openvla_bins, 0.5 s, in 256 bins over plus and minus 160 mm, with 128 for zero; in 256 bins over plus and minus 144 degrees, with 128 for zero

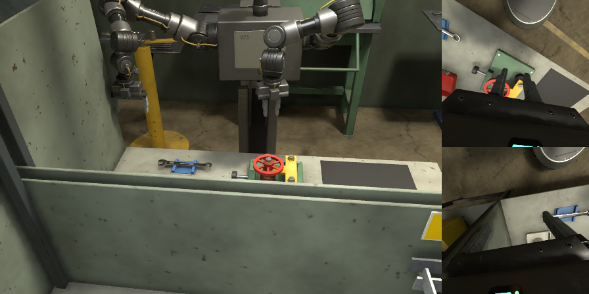R -364 -154 1588, 4 80 60, 100 1 -8, 110. L 189 -132 1460, 4 80 60, 99 -13 10, 33. Camera 1019, -4 -80 -60

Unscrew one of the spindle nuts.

128 128 128 128 128 128 255 171 208 99 128 121 123 77
